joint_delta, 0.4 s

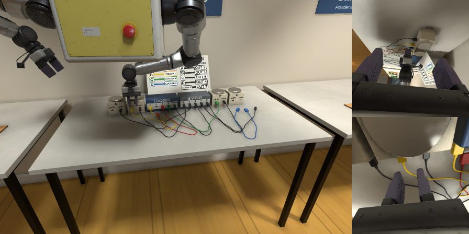R joints 56 9 -106 103 52 -80 91, 301 54 825, 0 0 -100, 20 -98 0, 26. L joints 39 111 -76 139 105 -38 -66, 222 384 1029, 8 -46 -88, 99 17 0, 94. Torso joints 431. Base. Camera -706 -210 1270, 88 3 -47, 2 -100 -2

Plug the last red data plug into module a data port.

R516629483590481529456500 L500500500500499500501500 B500500500
